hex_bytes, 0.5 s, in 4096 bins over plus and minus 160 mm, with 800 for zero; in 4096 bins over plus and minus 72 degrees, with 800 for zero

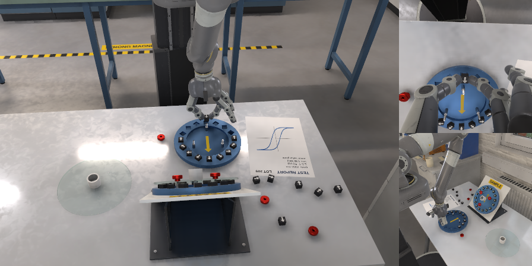R 31 807 956, 7 100 5, 100 -7 4, 13, tips 0 -20 175, 30 94 176, 0 16 178, -30 95 177. Base. Camera 1600, 0 69 73, 100 -1 0

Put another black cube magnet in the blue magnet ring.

7F27F18557F27FF7FFFFE800800800800800800800800800800800800800800800
